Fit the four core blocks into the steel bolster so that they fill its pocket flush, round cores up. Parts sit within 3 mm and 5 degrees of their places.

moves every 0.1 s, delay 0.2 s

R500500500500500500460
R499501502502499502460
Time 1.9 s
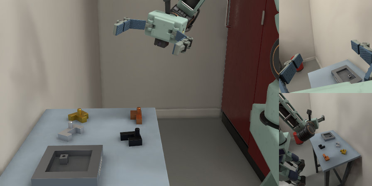C519 R503529423461505408411473537138e577458454

R499504506505496504460
R498507511507493506460
R497509515510491509460
R497511517512491511460
R498512517512491510460
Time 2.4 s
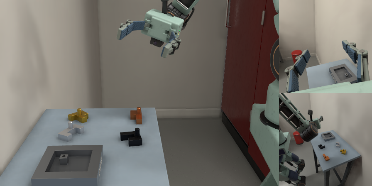C519 R503532426467510406411464528092e575460456

R498512516512490510464
R498511516513490511500
R498510515513491511500
R499510515513490511500
R498511515512490510500
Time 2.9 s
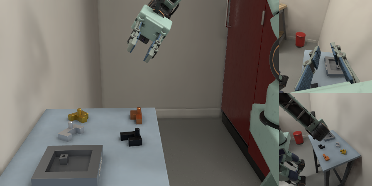C519 R502538436481527405418443500034e572464461

R497511516512490510500
R497511516512490511500
R497512516512490511500
R498513515513491510500
R498512515513491510500
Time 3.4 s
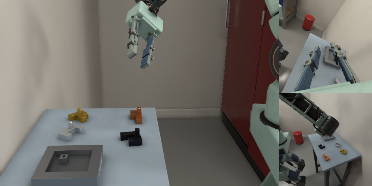C519 R501544444492545411434431471034e569466463

R498510515512490511500
R498511515512490511500
R499511515513490510500
R499510515513490510500
R499511515512490511500
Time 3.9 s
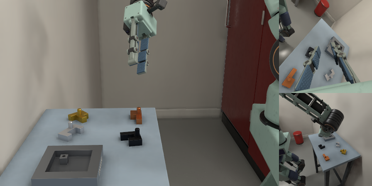C519 R499551453496563422456429445034e568466463

R499512516512490511500
R499512515513491511500
R498511514513491511500
R499511514513490510500
R500511514512490510500
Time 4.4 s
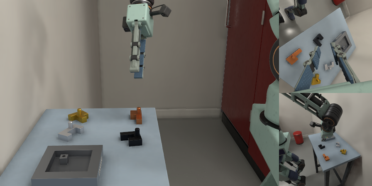C519 R499557462495579438482438423034e569464460

R500511514512490511500
R501511515513490511500e511494494
R501512516513491511500
R501513516513491511500
R501513514513490510500
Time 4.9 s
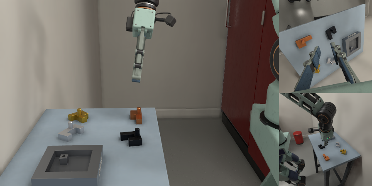C519 R498564470488589456509457410034e573461457

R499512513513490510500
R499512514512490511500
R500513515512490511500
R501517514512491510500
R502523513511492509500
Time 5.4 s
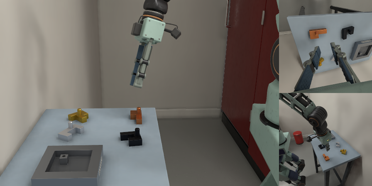C519 R498571478476593474533483407034e578458454

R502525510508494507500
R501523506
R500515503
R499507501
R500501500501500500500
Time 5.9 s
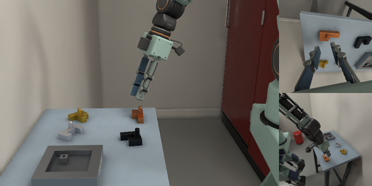C519 R498582483467593484543500410034e581460458

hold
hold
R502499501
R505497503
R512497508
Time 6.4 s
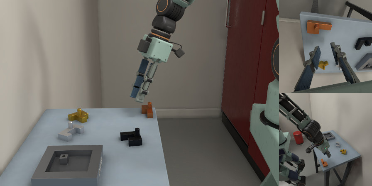C519 R498583484467593485544501410034e580461459

R520499514
R523502515
R518503512
R511503508
hold
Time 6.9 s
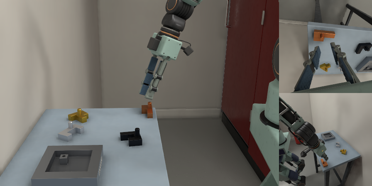C519 R507583489466593484543501410034e585460459

hold
R500501500
R500506500
R501512500
R500516500
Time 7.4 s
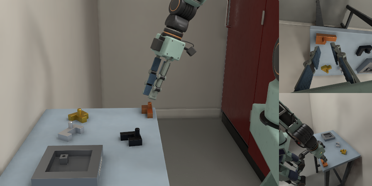C519 R509584491467593485543501410034e586461460

R500517500
R500513500
R500507501
R500502501
hold
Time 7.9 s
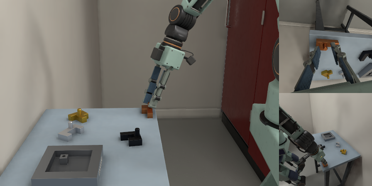C519 R509591491467593484544500410034e585464465

R500500500500500500466
hold
hold
hold
hold
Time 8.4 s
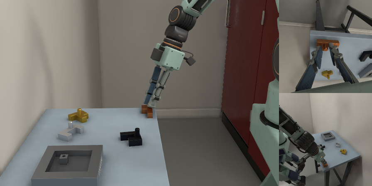C519 R509592491467593484543500410017e585464465

hold
hold
hold
R498489495500502500500
R496477489500505500500
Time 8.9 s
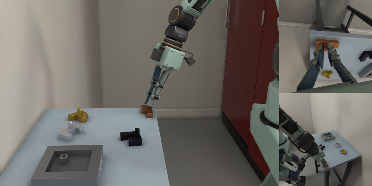C519 R509592491467593484544500410012e585464465

R491467477500510500500
R486466467500515500500
R483479462500517500500
R483494461499517500500
R484501463499518500500
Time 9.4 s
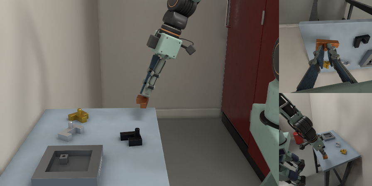C519 R504578480465593491526501403012e584455449

R484500462499518500500
R484499461500518501500
R484499462500518501500
R484499464499516500500
R485498467499514500500
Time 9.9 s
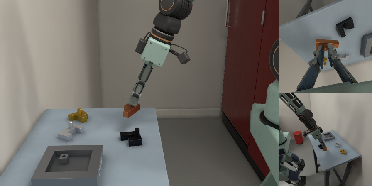C519 R496578459463593504492501400012e578450430

R486499469499514500500
R486500470499514501500
R486500470499514501500
R483500466499516500500
R479499463500517500500
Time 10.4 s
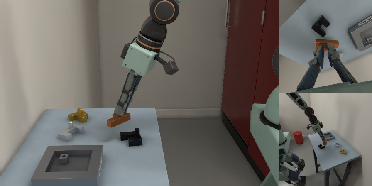C519 R488578442465593513466500406012e574449421

R478499461500518501500
R481498461499518501500
R483498461499518501500
R482499461499518501500
R482500461500518501500
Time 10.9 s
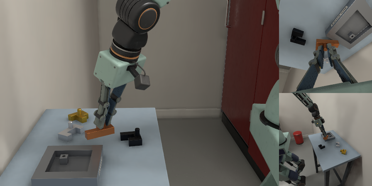C519 R478578421472593523438501421012e562452417

R483500462500518500500e468515488
R484501464499517501500e468517488
R485504465499517501500
R490508474499512501500
R495510485500506501500
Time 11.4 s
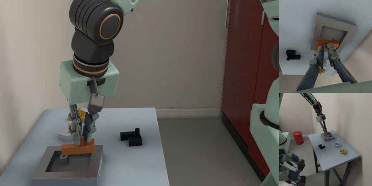C519 R468579401481593531415501447012e545459410

R498507494500502501500
hold
hold
R501499501500500499500
hold
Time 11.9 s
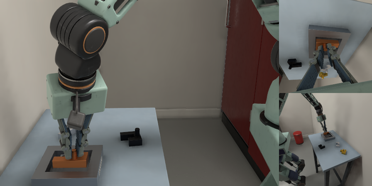C519 R466582394483593533411500455012e538464405

hold
hold
R500501499500501500500
R499503499500502500500
R499504499
R499502499
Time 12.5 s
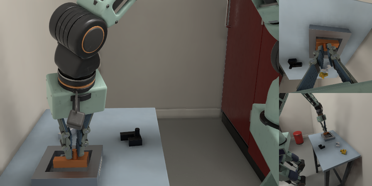C519 R466582394484593533411500455012e538464405

R500501499
R500501499
R500502500
R500502500
hold
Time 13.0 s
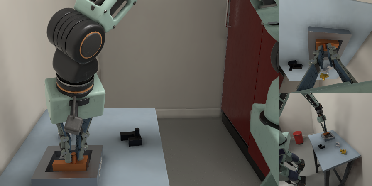C519 R466584394484593533410501456012e536465405

R500501499
R500502499
R501504499
R501504499
R502504499
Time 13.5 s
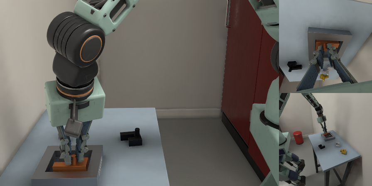C519 R466586394485593533410501456012e535466404

R502504498
R501504498
R501502498
hold
hold
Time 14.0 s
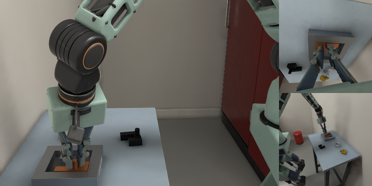C519 R466588394484593534410501456012e534467404

R500500499500500500515
R500500499500500500510
hold
hold
hold
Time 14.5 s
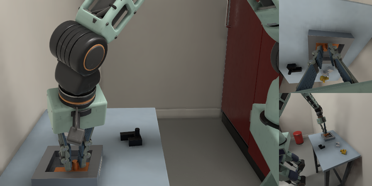C519 R466588393484593534410500456023e534467403

hold
R500489500
R500478502500499500512
R498476514500496500500
R496484529500492500500
R494493541500487500500
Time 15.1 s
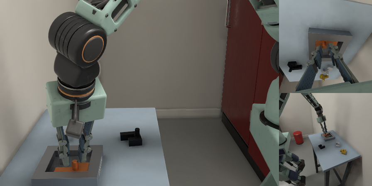C519 R466584394484593533410500456022e537465404

R493498547501484501500
R493499551501483501500
R494499551500483501500
R493499552501483501500e512495526
R492499553501484501500
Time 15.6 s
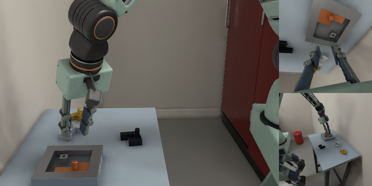C519 R463580415476593529424500435034e545459414

R493499554501484501500
R494497555501483501500
R494496555501483501500
R492498554501483501500
R491502551501483501500
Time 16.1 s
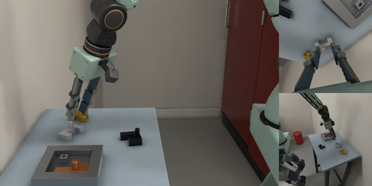C519 R459579444466592521447500415034e551458429

R491506547501484501500
R492508542501486501500e504519546
R494509531500490500500
R497505517500495500500
hold
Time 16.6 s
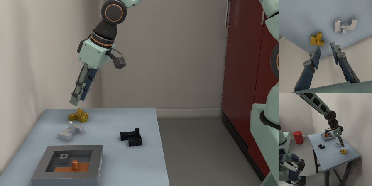C519 R455580471460591511475500403034e554465452

R500499500501500501500
R500500500
hold
hold
hold
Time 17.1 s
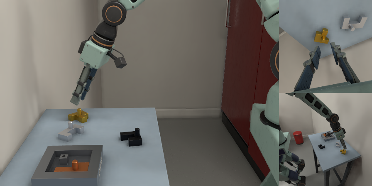C519 R454582476459591509479501402034e554467457

R500508500
R501516501500499500500
R501521501
R501521501
R500516500
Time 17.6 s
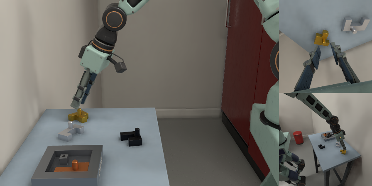C519 R454586476459591509480501402034e553468458

R500509500
R501504501
hold
hold
R500500499499500500466
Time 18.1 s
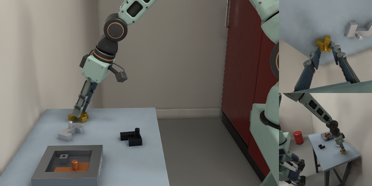C519 R454592476459591509480501402034e549471459

hold
hold
hold
R500500501
hold
hold
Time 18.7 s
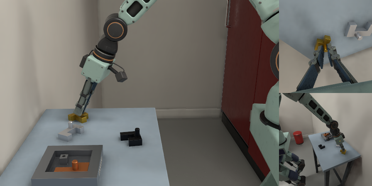C519 R454592476459591508480500402012e550471459

hold
hold
hold
R499489496500499500500
R499476491500497500500
R501464480501493500500
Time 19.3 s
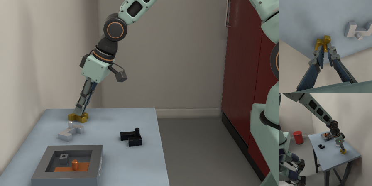C519 R454592476460591508480500402012e550471459

R503461470500490500500
R503472465500489500500
R502487466500488500500
R501497466499488500500
R501500468499489500500
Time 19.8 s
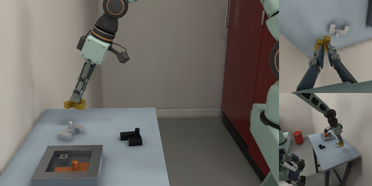C519 R455576462459591502496501400012e558464455

R502501465500488500500e500502502
R501501463500488501500
R501500463500488500500
R501499463500488500500
R502499464499489500500
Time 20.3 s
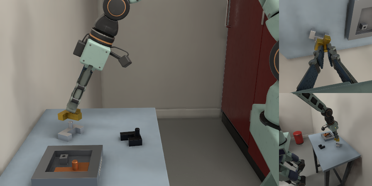C519 R455577443459591493518500402012e559464455

R503499464499489500500
R503499466500488500500
R502499467500488500500
R501499466499488501500
R501499465499488501500
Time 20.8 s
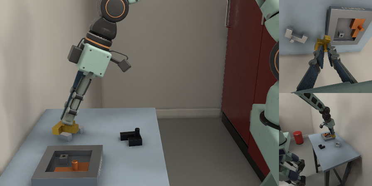C519 R456577424463591484539500408012e556465454

R501498463500488500500e489505501
R501499465500489500500e488506500
R501504471500491500500e488506499
R502509480500493501500
R501513489
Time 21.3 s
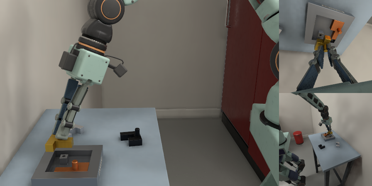C519 R457577405467591476558500418012e551467454

R500515497499499500500
R500510500
hold
hold
hold
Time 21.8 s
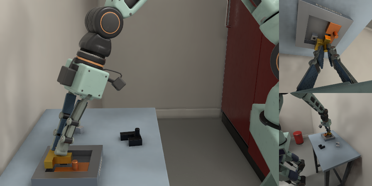C519 R457583401468591474562499421012e546470454

R500500500
R501501499
R501501499501500500500
R501501499
R501501500
R501502501
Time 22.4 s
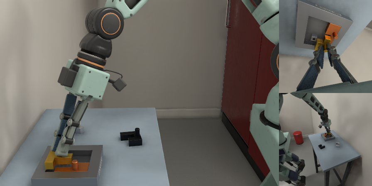C519 R457584401468591474562500421012e545470453

R500502501
R500501500
R501501500
R501502500
R501503500
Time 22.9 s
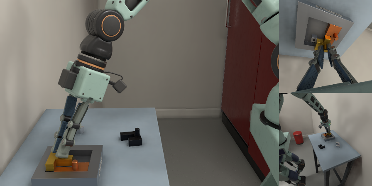C519 R457585401468591475562500421012e545470453

R501504500
R500499500500500500500
hold
hold
hold
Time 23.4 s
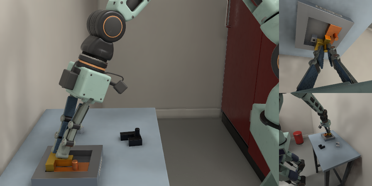C519 R457585401467591475562501421012e545470452

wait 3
R501500499499501500500
R501500498
R500501499
R500502499
R501502500
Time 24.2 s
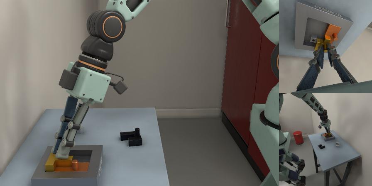C519 R457585400467591475561500421012e545470452

R501501501
R501501501
R501504500
R501505499
R501505499
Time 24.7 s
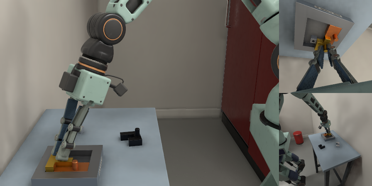C519 R457586400467591475561500421012e544470452

R501505500
R501505499
hold
hold
R500499500500500500500
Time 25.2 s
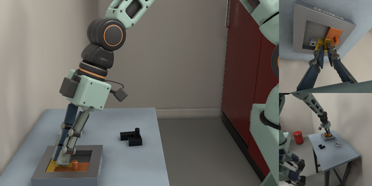C519 R457589400467591475561500421012e543471451

hold
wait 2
R500500500500500500515
R500500500500500500510
hold
hold
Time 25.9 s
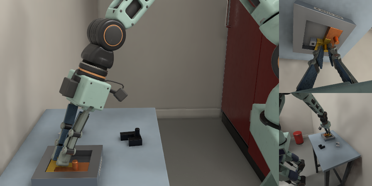C519 R457589400467591475561500421020e543471451

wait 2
R501490499
R503480500501499499500
R510478510501497499500
R518483521500496499512
R527490531500494499500
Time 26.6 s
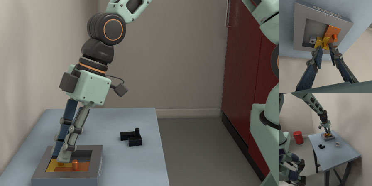C519 R458585400467591475561500421022e545469451

R533496534501492499500
R536500536501492499500
R537502536500492499500
R537502536500492498500e539512530
R538502537501492498500e540513528
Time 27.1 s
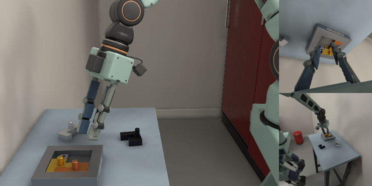C519 R472580416471592473570501428034e563468464

R538503537501492498500
R536505535501492498500
R529508530501493498500
R521510523501495499500
R511507513501497499500
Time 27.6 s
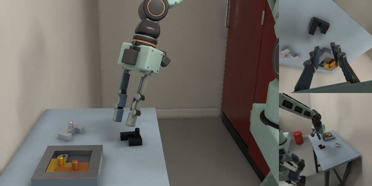C519 R492581435477593471579500439034e585474477

hold
hold
hold
R501507500
R502513500
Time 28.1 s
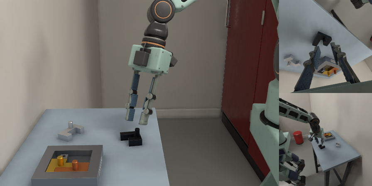C519 R498584441480593471582500443034e590477480

R501516500
R501517500
R501512500
R501507500
hold
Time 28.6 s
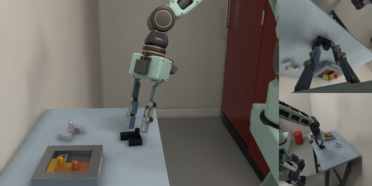C519 R498590441480593471582500443034e587479481

hold
hold
R500500500500500500466
hold
hold
